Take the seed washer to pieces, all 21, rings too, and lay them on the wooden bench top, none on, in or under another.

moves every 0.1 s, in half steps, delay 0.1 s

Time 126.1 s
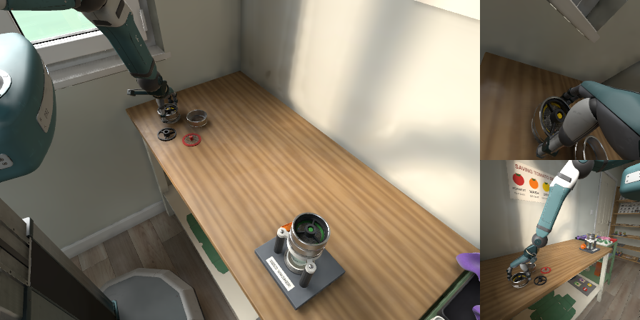C546 R430667481500600500516500599090t515494625i521600625m504599625e422537409

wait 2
Rt500501500i500498500m500499500
Rt500505500i500494500m500495500
Ri500494500
Rt500504500i500494500m500495500
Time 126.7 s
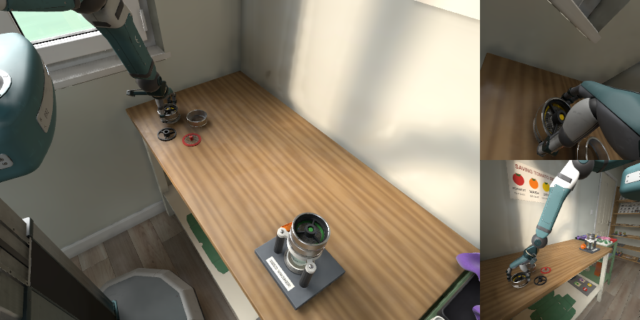C546 R429667481500600500515500599083t515498625i521595625m504596625e422538409

Rt500504500i500494500m500495500
Rt500504500i500499500m500495500
Rt500499500m500495500
Rt500506501i500494501m500499500
Rt500518501i500487501m500496500
Rt501529500i499482500m500493500
Rt501529499i499482499m500491499
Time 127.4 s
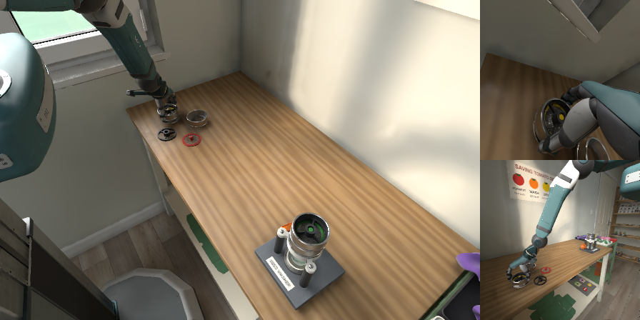C546 R429667481500600500515500599076t515500625i521590626m504591625e422538409

Ri499481499
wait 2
R498494499
R499484497
R500470500
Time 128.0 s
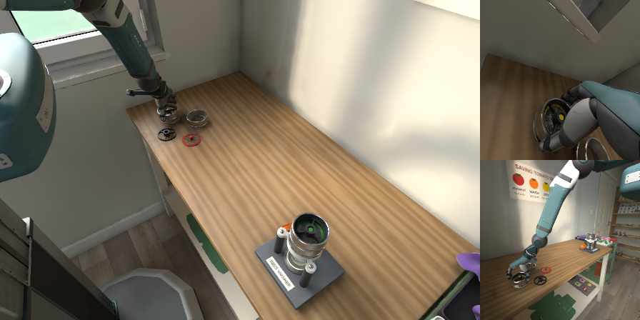C546 R429666481500600500515500599074t515501625i521590625m504591625e422537409

R500460500
R510456499500502500500
R527458492500506500500
R546470486500508500500
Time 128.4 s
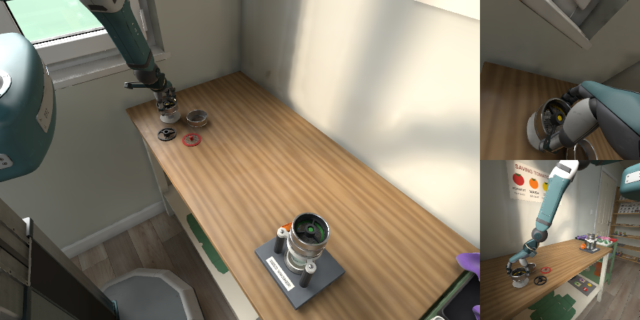C546 R431658481500600500516500599074t515501625i521590625m504591625e422529411

R559486484500510500500
R563498480500512500500
R566500479500512500500
R566498479498512499500
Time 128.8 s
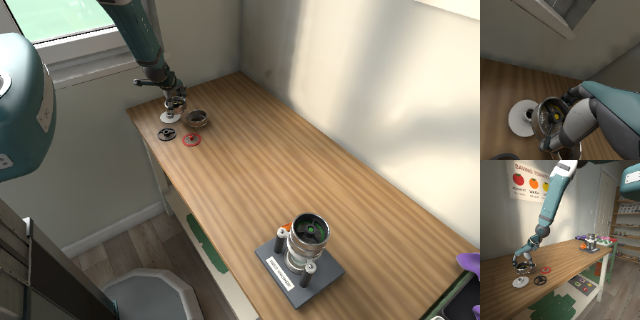C546 R442656477500600501524499597073t515502625i521591625m504589625e428525410

R566498479500512500500t502527499m501495500
R566498479500514500500
R567500477500514500500
R569500478500512500500
